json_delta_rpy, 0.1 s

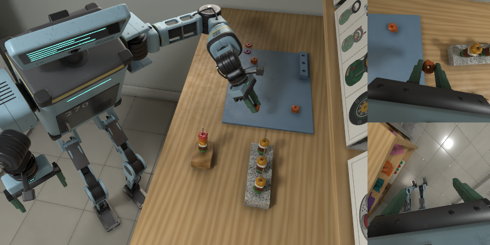R 431 -291 243, 0 0 -100, 0 -100 0, 110. L 511 476 124, 52 23 -82, 40 -91 0, 29. Base. Camera 1048 -246 1055, -53 38 -76, 62 78 -4

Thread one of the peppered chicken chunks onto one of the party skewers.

{"left": {"position": {"x": 14.2, "y": -14.0, "z": 12.3}, "grip": 0.20}}
